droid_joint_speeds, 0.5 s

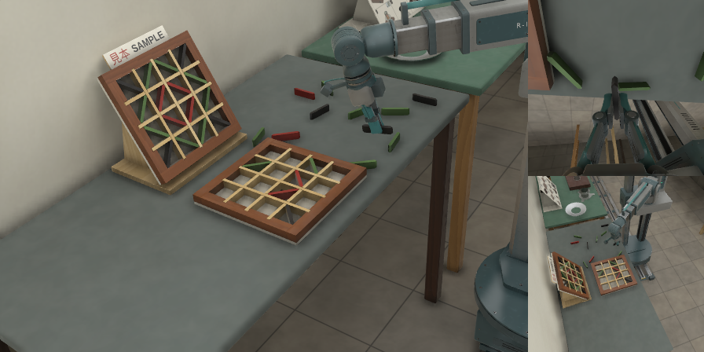R joints 52 85 50 52 -3 -102 23, 349 -393 83, -21 20 -96, -95 -28 15, 7. Torso joints 646. Camera 1592 309 910, -63 -54 -56, -61 79 -9

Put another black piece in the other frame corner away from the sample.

[-0.22, -0.02, 0.090, 0.090, 0.07, 0.00, -0.50, 1.00, 0.000]
